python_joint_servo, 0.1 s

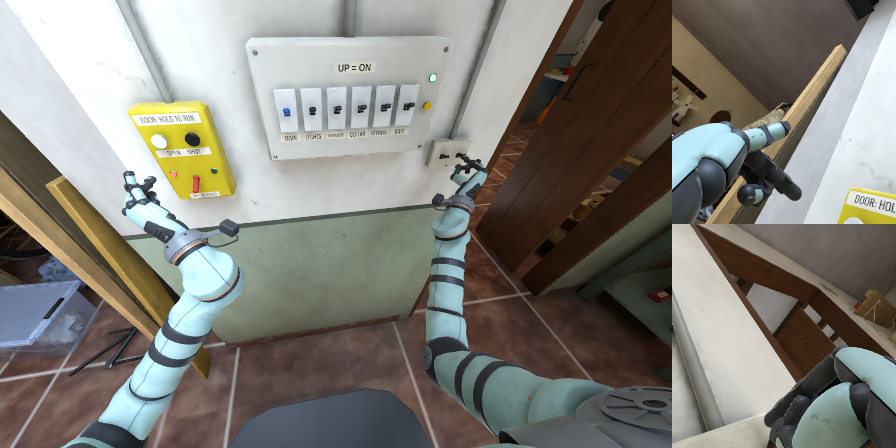R joints 26 0 31 92 -138 -17 -160, 573 -435 1213, 97 -4 26, -17 -82 54, 0, tips 18 37 67, 14 42 105, 5 37 62. L joints 21 19 -26 124 -57 -88 150, 465 242 1278, 97 14 22, 24 -80 -56, 0, tips 42 -74 76, 13 -46 106, 5 -37 62. Torso joints 364. Camera 87 -13 1500, 71 -12 -69, -16 -99 0
right.servo_j([0.457, 0.006, 0.536, 1.607, -2.408, -0.291, -2.787])
right.gripper.move(0.000)
right.move_thumb(0.018, 0.037, 0.067)
right.move_index(0.014, 0.042, 0.105)
right.move_middle(0.005, 0.037, 0.062)
left.servo_j([0.363, 0.340, -0.459, 2.166, -1.000, -1.528, 2.615])
left.gripper.move(0.000)
left.move_thumb(0.042, -0.074, 0.076)
left.move_index(0.013, -0.046, 0.106)
left.move_middle(0.005, -0.037, 0.062)
torso.move(0.364)

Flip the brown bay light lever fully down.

right.servo_j([0.502, 0.054, 0.571, 1.573, -2.400, -0.251, -2.797])
right.move_thumb(0.018, 0.037, 0.068)
right.move_index(0.014, 0.041, 0.105)
left.servo_j([0.364, 0.340, -0.458, 2.164, -1.000, -1.528, 2.615])
left.move_thumb(0.027, -0.039, 0.067)
left.move_index(0.009, -0.041, 0.104)
left.move_middle(0.005, -0.036, 0.063)
